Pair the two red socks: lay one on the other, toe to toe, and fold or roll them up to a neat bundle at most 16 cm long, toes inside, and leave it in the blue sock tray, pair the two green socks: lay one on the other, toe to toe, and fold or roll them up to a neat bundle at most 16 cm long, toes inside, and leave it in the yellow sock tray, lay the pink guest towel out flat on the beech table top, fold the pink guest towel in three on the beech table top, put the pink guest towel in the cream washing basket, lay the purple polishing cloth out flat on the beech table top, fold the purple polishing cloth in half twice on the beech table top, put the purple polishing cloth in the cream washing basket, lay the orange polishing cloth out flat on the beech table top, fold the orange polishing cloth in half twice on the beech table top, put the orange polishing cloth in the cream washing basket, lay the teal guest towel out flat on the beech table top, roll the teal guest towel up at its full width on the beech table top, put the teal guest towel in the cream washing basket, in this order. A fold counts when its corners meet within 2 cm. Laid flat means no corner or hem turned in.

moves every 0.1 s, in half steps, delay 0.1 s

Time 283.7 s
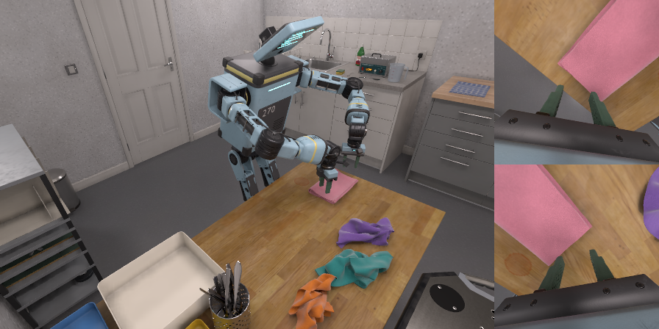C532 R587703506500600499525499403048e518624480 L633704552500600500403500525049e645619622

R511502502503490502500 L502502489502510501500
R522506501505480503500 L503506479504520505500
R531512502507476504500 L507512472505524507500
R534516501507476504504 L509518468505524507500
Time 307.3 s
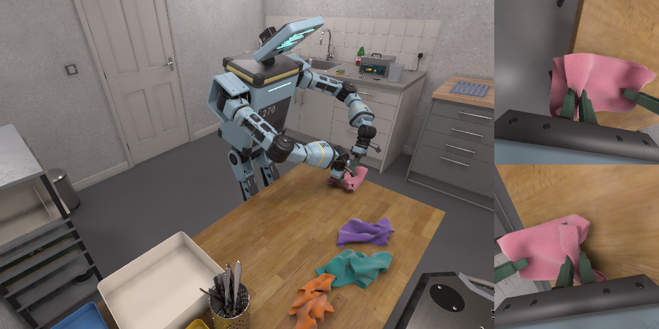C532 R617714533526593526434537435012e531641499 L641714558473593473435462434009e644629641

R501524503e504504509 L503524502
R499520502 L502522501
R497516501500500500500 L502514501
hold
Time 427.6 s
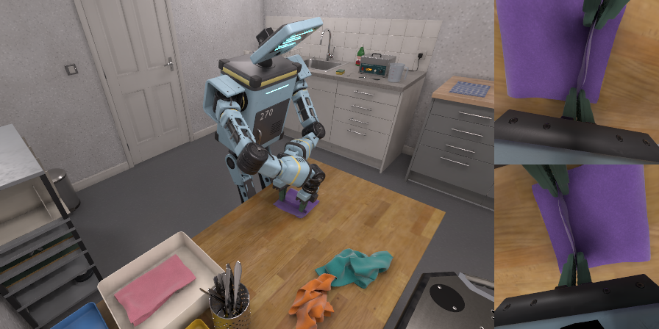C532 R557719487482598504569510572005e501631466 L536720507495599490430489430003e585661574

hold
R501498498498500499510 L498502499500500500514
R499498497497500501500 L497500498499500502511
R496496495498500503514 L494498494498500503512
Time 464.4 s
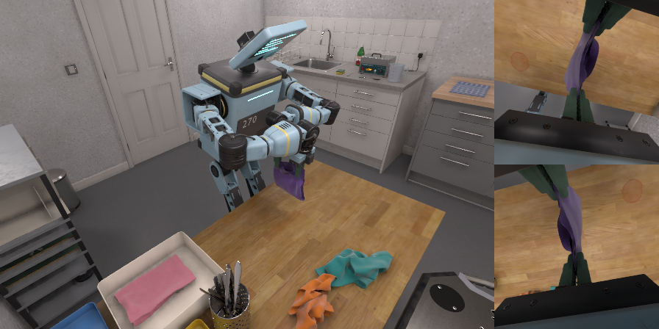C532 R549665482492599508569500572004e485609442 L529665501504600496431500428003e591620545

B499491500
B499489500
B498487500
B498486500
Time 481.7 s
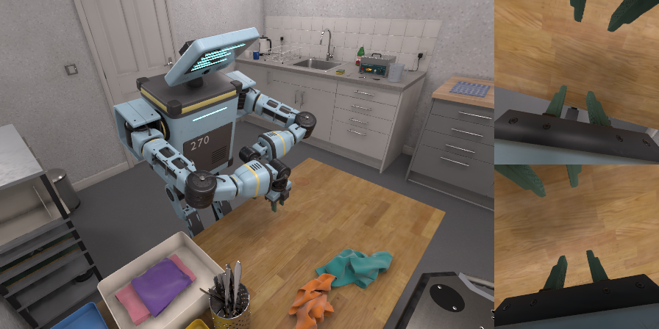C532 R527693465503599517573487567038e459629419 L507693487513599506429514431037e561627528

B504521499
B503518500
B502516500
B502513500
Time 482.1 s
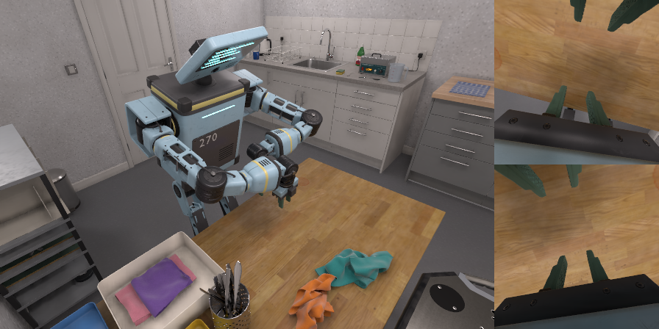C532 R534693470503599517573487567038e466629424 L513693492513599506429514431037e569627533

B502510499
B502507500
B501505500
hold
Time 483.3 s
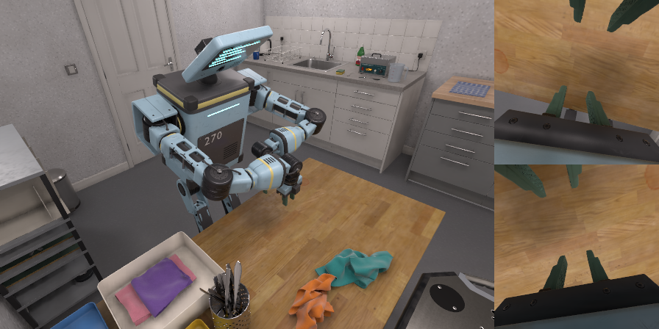C532 R538693473503599517575487564038e470629426 L519693495513599506426514434037e574627536

R479490465497530501500 L535484479499534497500
R476488461497530501500 L541480473499532497500
R477486459496530502500 L540478467500532500503
R476486454496530502500 L540476463500532500500
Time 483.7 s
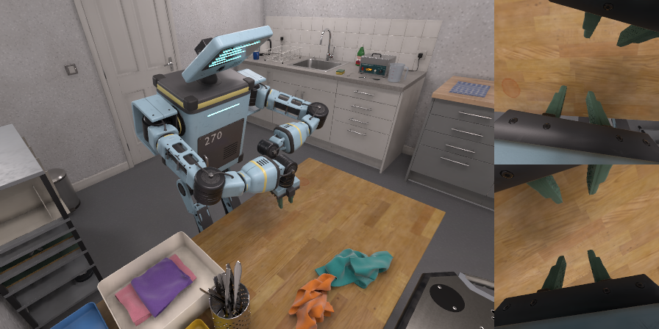C532 R534690465506599513588488546042e464628420 L527689491516599501413514453037e577621539

R472484449497530501500 L541474457499532497500
R470482448497530501503 L539474453499532497496e503466495
R469482445497530501500 L537474448498532499495
R470482444497530501500 L536476442498532499500
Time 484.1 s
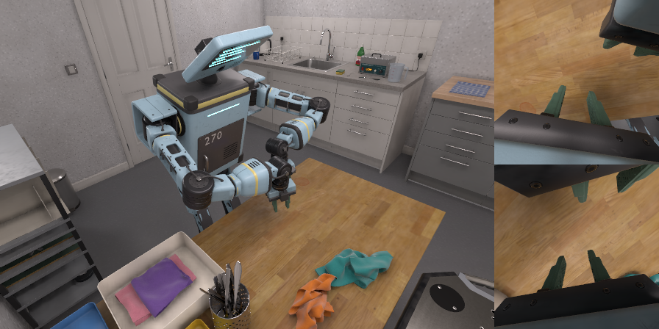C532 R528687455508599509596490525043e456626413 L536684482516599497404515476039e578614539

R469482443496530502496 L535478439498532499500
R469478443496530502500e460480473 L535476435498532499500
R468478444497530501500 L531476435498534499500
R469480445497530501500 L528478435499534497500
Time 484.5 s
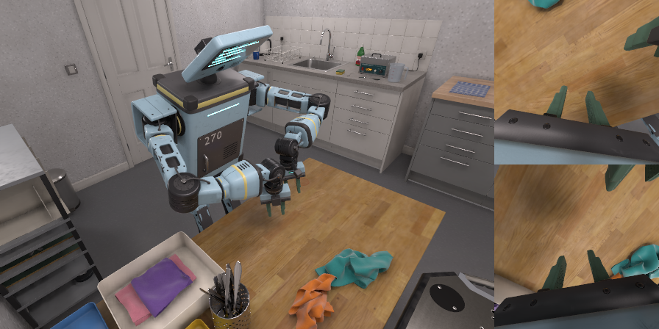C532 R521682443509599505600491503041e447623407 L544679469515599492401515499035e577610536

R471482446496530502500 L525480436499532497500e488482470
R474480448496530502500 L523484437498532499500
R478478450497530501505 L522484439498532499503
R480476451497530501500 L518486441497532498500
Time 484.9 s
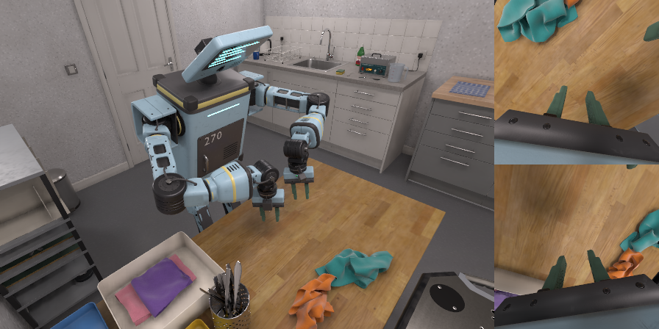C532 R515678431509600501598491481041e438620403 L549675455514598488404516523035e575607530

R481478452497530501500 L513488445499532497496
R486482457497530501497 L508492449499534497500
R490484462497530501500 L508492454498532499500
R496486467496530502500 L507496460498532499500
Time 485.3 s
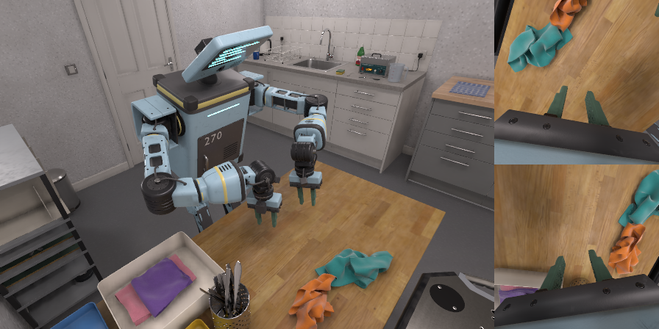C532 R511674421509600497591491460043e433618401 L553672443512598484413518546034e571606523

R503486471496528502500e504486498 L506496466498530499500
R503492483499518502500 L503498479498518499500
R501496494500506500500 L500498493498506499500
R500500500500500500504 L500498500
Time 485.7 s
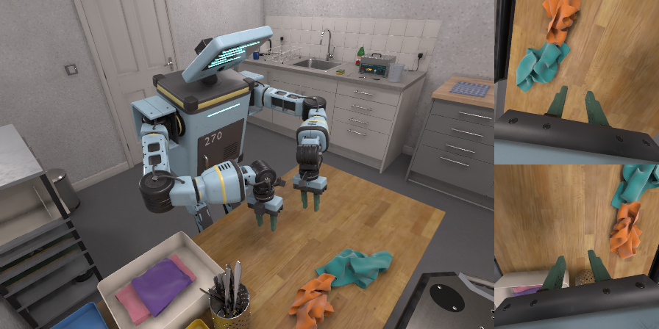C532 R511671415506600494582491443043e433615400 L554671436509598482423518562034e568607520

hold
R500502500500500500497
hold
hold
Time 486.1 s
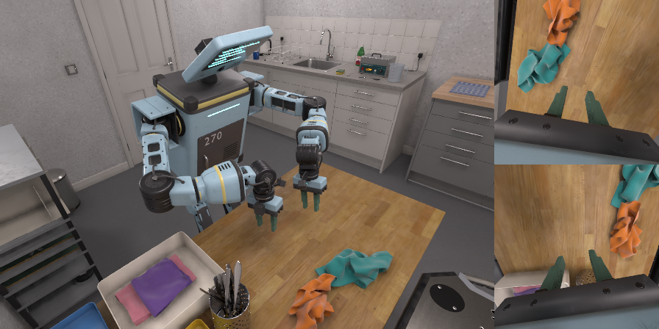C532 R511671415506600494582491443044e433616400 L554671436509598481424519562034e569607520

hold
R498506499 L498508499
R496522500502500501500e499538497 L497526501502500501500e506542497
R496542500502500504500e502574492 L496544502503500502500e515582497
R497556501e506594490 L498558503503500502500e520604498
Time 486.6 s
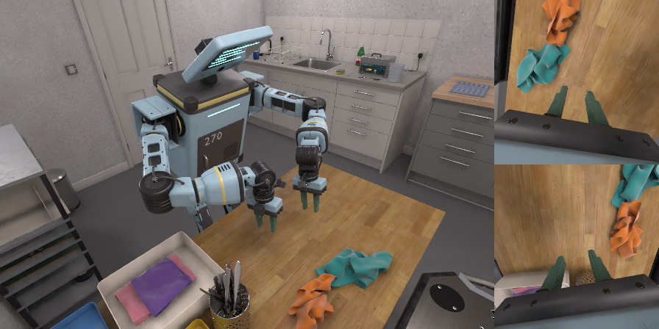C532 R510673415506600494582491443044e432618400 L553673436509598481424519562034e569610520

R503550499e505588491 L501552498e517600498
R500546500e502578492 L501546498e513588498
R500540500e504570493 L500540500e511576497
R501534498e504562493 L501534498e509566496
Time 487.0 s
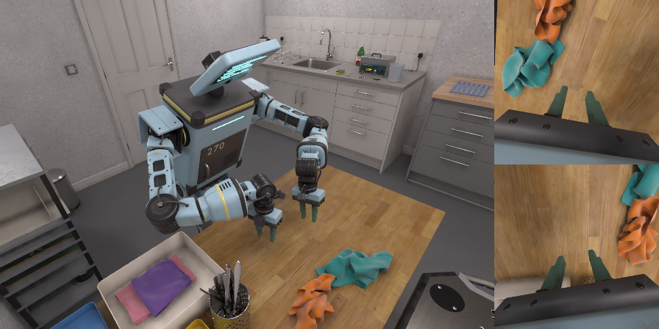C532 R510684415505600495582493443044e433638398 L553685436508598483424517562034e572632519

R503534499e506558494 L500534500e509564496
R502536501e505560496 L500536500e506566497
R500536500e504560498 L501536498498500499500e504566498
R500534500499500497500e504558498 L501534498e502562497
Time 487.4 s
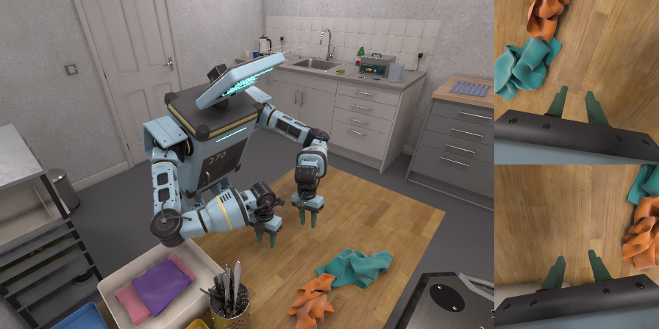C532 R510693415505600495582493443044e434651397 L553694436508598483424517562034e574646518

R501534498e503558499 L501534498e500564496
R501530498498500499500e507556500 L501528498e499564495
R503520499e509548501 L500518500499500497500e497556494
R503506499
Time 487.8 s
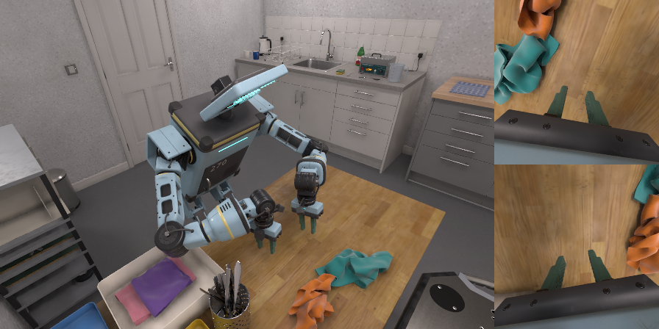C532 R510700415506600494582492443044e435663397 L553701436508598482424518562034e574660517

L501498498e497512498
hold
R499504502500500500500
hold
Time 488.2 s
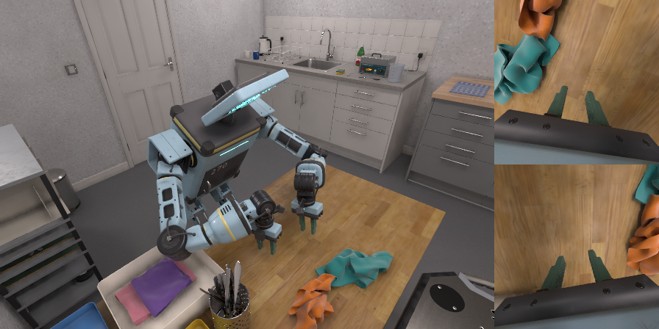C532 R510701415506600494582491443044e436667397 L554701436509598481424519562034e573664517

L499502497500502500500
L502498485497506498500
L504492470496510495500
L509490457494512494500
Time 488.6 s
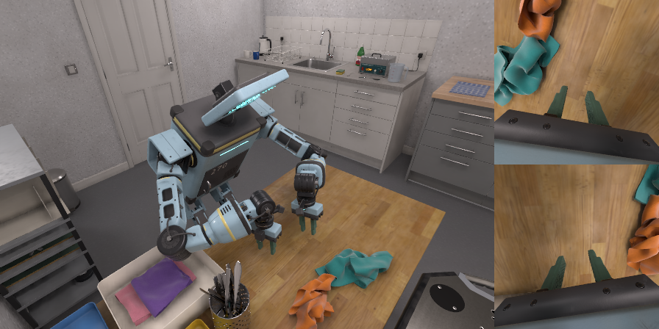C532 R510701415506600494582491443044e436667397 L554701434510598480425520563034e573664516

L512492447494512494500
L513492441492512493500
L513494434492512493500
L516500433494512494500
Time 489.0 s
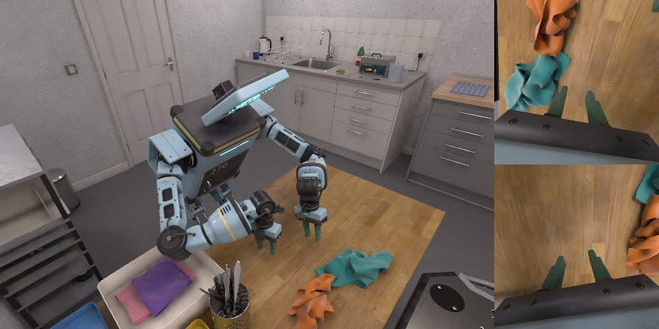C532 R510701415506600494582491443044e436667397 L556699423512596475432526569034e570660510

L517504434495512493500
L519510435493512492500
L520516438492512493500
L518520441492512493500
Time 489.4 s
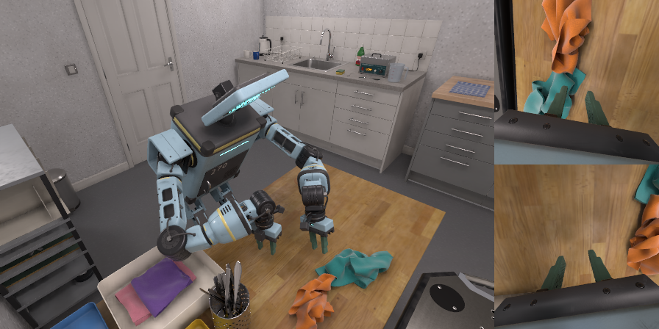C532 R510701415506600494582491443044e436667397 L559699411514595471439531573034e563657501

L516522449492512493500
L514522460492512493500
L513520470494510494500
R500500500 L507512483496506495500
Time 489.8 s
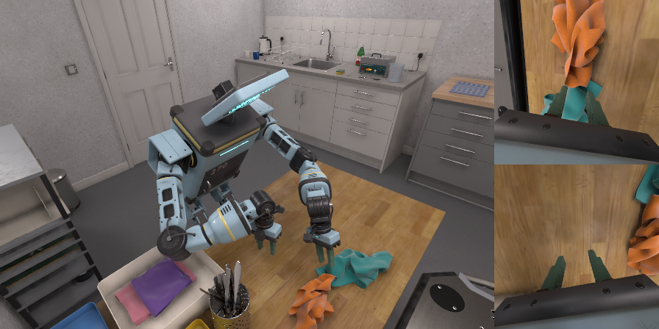C532 R510701415506600494582491443044e436667397 L563703399515593465447537576034e555655495

hold
hold
L502502501500500500503
L503506495499500502500
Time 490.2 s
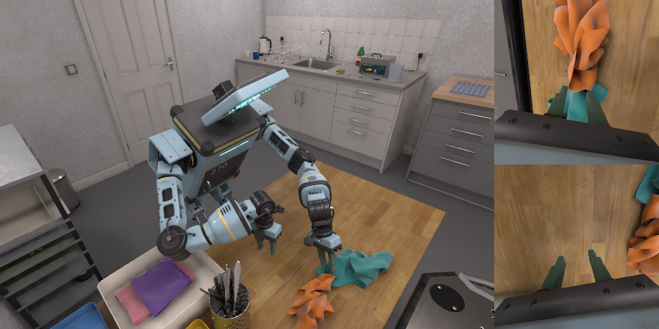C532 R510701415506600494582491443044e436667397 L564705396516591462451541577034e554656494

L506512490496500502495
L506518485496500502500
L506522485495502501500
L505524484495502501500
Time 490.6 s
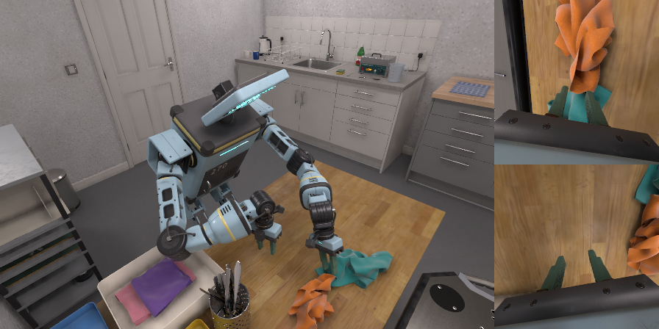C532 R510701415506600494582491443044e436667397 L565707394515591461451541577032e552656493

L508528486495500501500
L506528485495500501500
L506526490496500502497
L504522493496500502500
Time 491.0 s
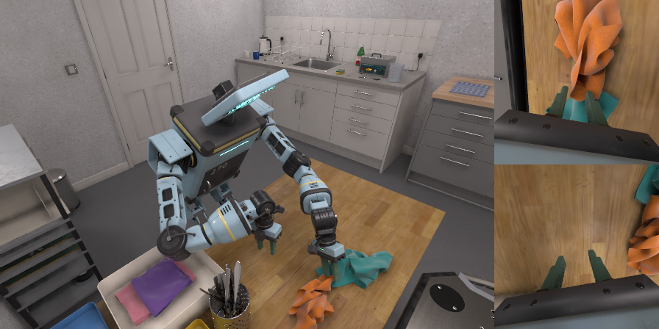C532 R510701415506600494582491443044e436667397 L567713391514589457451544575032e548657491

L505518496495500501500
hold
L500504500
hold
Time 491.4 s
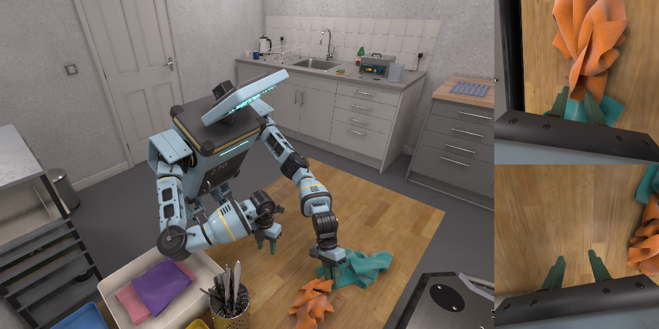C532 R510701415506600494582491443044e436667397 L567717390512588455450545574029e546658490

hold
hold
hold
L501500498500500500494
L499500497
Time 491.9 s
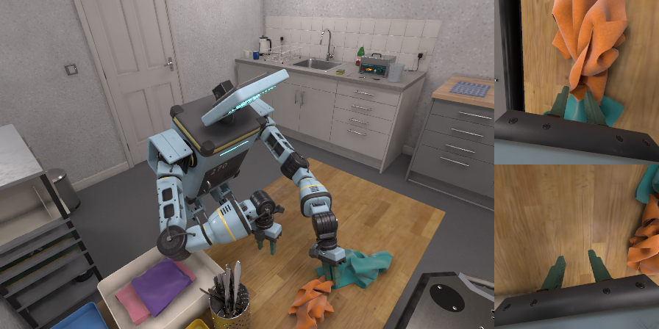C532 R510701415506600494582491443044e436667397 L567717390512588455450545574029e546658490

L498500496500500500497
L498500499500500500490
hold
L502502501500500500509
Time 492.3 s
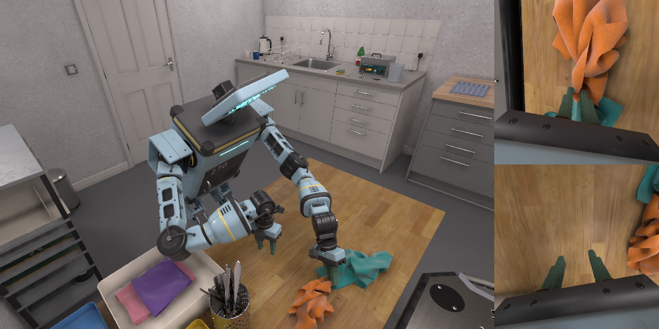C532 R510701415506600494582491443044e436667397 L567717389512588455450545574013e545658490

hold
hold
hold
hold
L500500500500500500494
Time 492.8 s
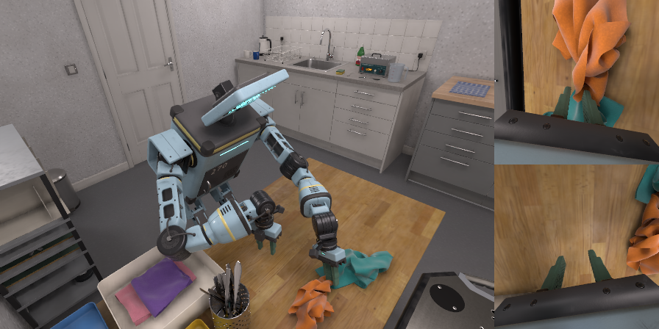C532 R510701415506600494582491443044e436667397 L567717389512588455450545574022e545658490

L498502499
hold
hold
hold
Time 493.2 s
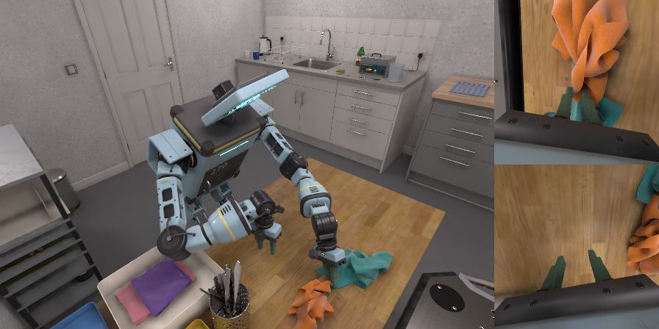C532 R510701415506600494582491443044e436667397 L567717389512588455450545574016e545658489

L503500499500500500493
L501502498
hold
hold
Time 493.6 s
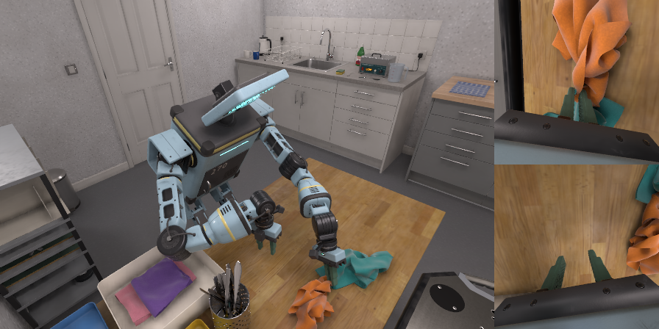C532 R510701415506600494582491443044e436667397 L567717389512588454450545574009e544658489

L500500500500500500495
L500502500500500500495
hold
hold
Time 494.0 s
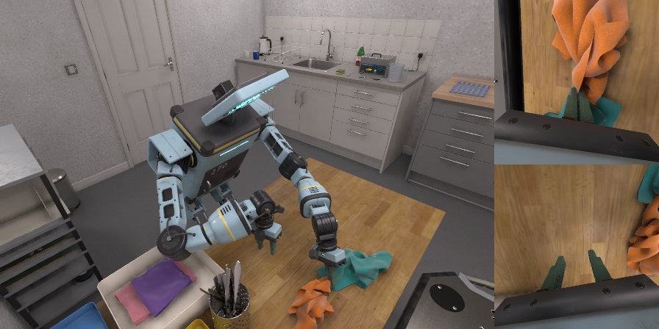C532 R510701415506600494582491443044e436667397 L567718389512588454450545574001e544658489

hold
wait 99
L500490500
L499480502
L500472504
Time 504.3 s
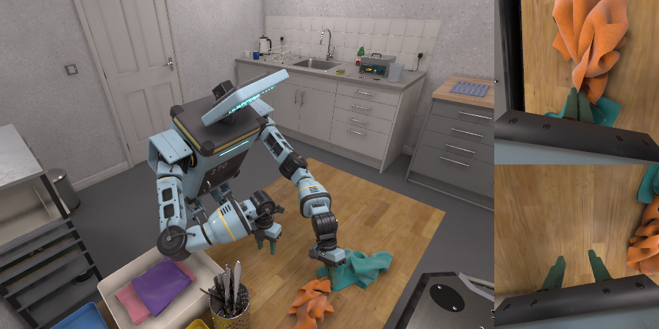C532 R510701415506600494582491443044e436667397 L567716389512588454450545574001e544658489

L500470507
L498466511
L496464514
L497466517e533492519
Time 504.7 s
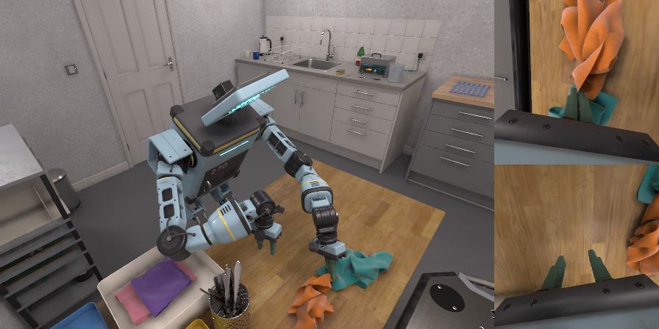C532 R510701415506600494582491443044e436667397 L567709391513588454450545574001e550658492

L499470518
L500476516
L499484513
L499490509
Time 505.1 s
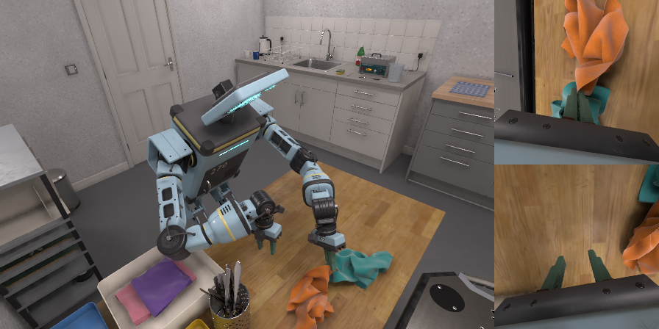C532 R510701415506600494582491443044e436666397 L566704395512588454450545574001e557657496

hold
hold
hold
hold
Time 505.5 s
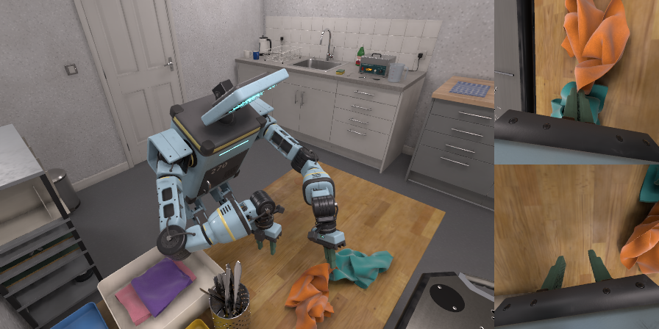C532 R510701415506600494582491443044e436666397 L566703395512588454450545574001e558657498

L501498498
hold
L499498497
hold
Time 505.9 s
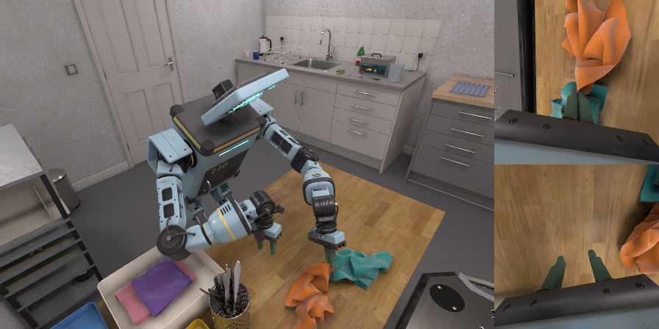C532 R510701415506600494582491443044e436666397 L567702395512588454450545574001e558656497

hold
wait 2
L492496509504498500500
L482492520506496501500
L476488525506494501500
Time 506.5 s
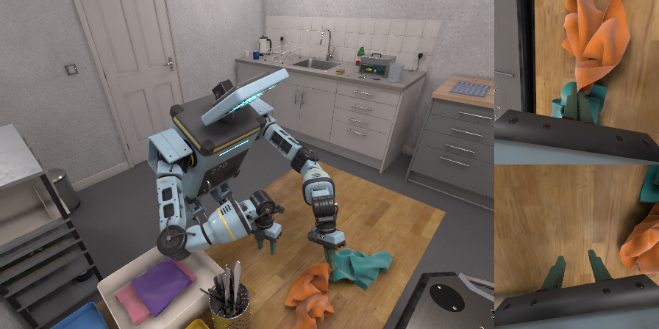C532 R510701415506600494582491443044e436666397 L566702396512589456450544574001e558656497

L476490530506494501500
L471488534508496502500
L469488538508496502500
L469488542508494502500
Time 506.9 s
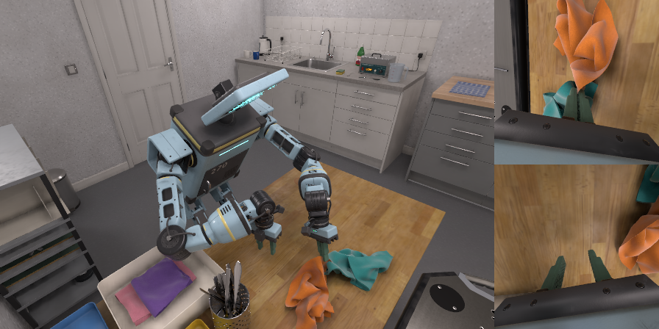C532 R510701415506600494582491443044e436666397 L560700402513591460447540574001e561657500

L470490547508494502500e523502520
L468494551507494504500
L470496556508494502500
L472496560508494502500
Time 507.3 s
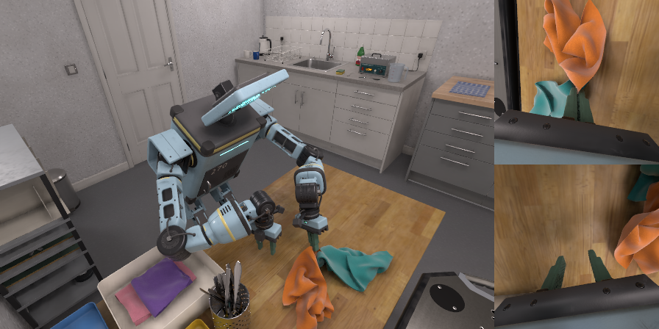C532 R510701415506600494582491443044e436667397 L554697412513593465443536574001e566658505

L475500564508496502500
L480504567508496502500
L485508570508494502500
L489510570508494502500
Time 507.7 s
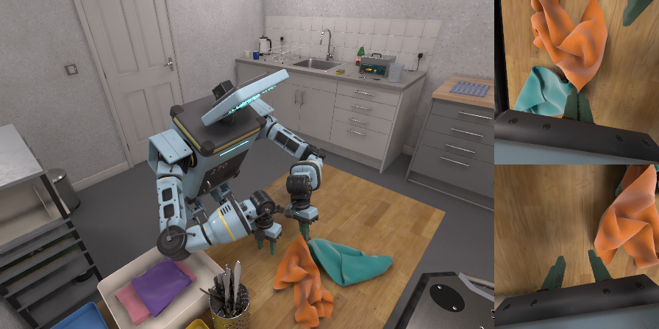C532 R510701415506600494582491443044e436667397 L548697425514595471440532573001e570661511

L494512570508494502500
L499514569508494502500
L506516566508494502500
L511518564508494502500e522508545
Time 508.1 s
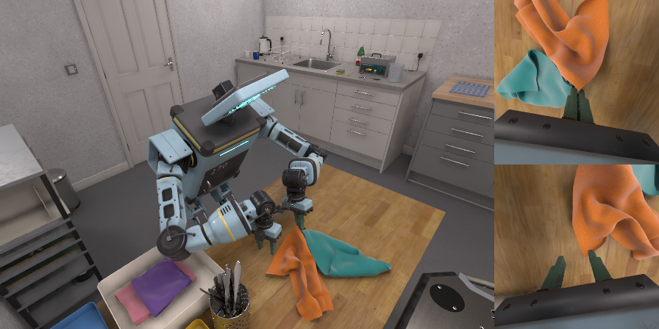C532 R510701415506600494582491443044e436667397 L547700441514596476436527572001e575665519

L515520562508496502500
L519520559508496502500
L522518554508494502500
L523516548508494502500
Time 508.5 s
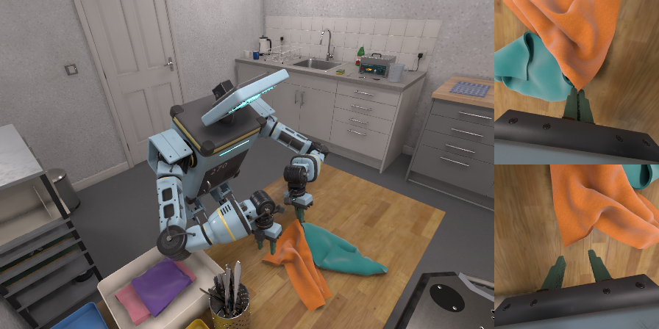C532 R510701415506600494582491443044e436666397 L550704454513597481433522571001e579667530

L523516544508494502500
L521516540508494502500
L521514535508494502500
L520512530508494502500
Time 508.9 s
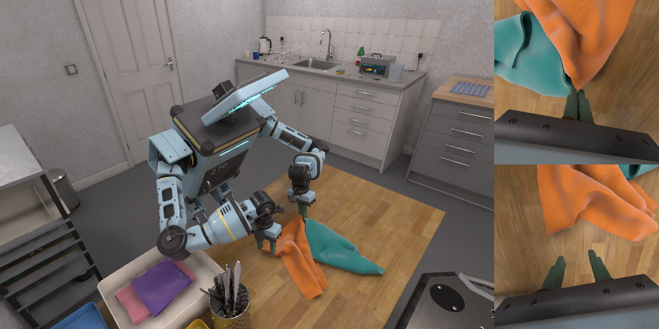C532 R510701415506600494582491443044e436667397 L555707464512598487430518569001e582669538

L518512524506494501500
L510508515
L502502504502500501500
hold
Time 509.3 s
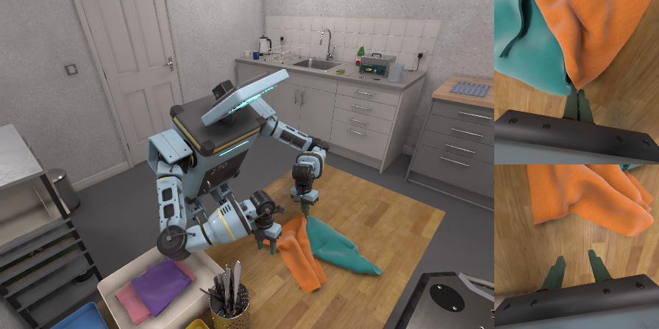C532 R510701415506600494582491443044e436667397 L558709469511599492427514567001e583669542

hold
hold
hold
hold
hold
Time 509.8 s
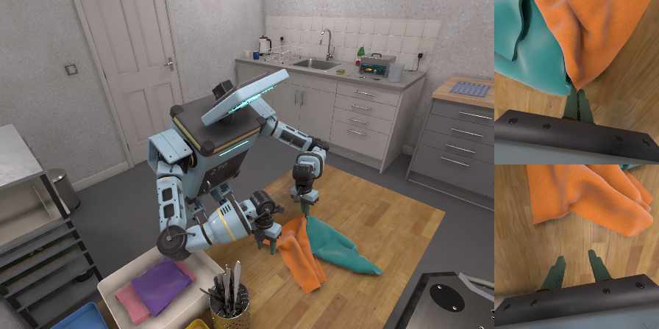C532 R510701415506600494582491443044e436666397 L558709469511599492427513567001e583669542

R500502512500504500500
R499504525502508501504e506488497
R501506535503510502500e510478494
R500506539503510502500e515478495
